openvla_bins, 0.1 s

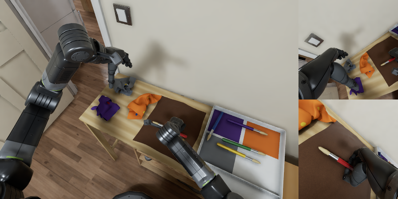R 117 162 833, 5 59 81, 47 -73 50, 7, tips 19 31 107, 18 60 107, 7 45 64, -10 42 57, -21 41 52. L -106 -92 602, 5 59 81, -47 73 -50, 96, tips 15 12 123, 21 -106 124, 4 -106 125, -13 -107 122, -28 -104 102. Base. Camera 1613, -5 -58 -81

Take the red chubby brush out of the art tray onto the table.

128 128 128 128 128 128 39 128 127 128 128 130 128 128 128 130 128 127 130 128 127 129 128 128 128 128 128 128 255 128 128 128 128 128 128 128 128 128 128 128 128 128 128 128 128 128 128
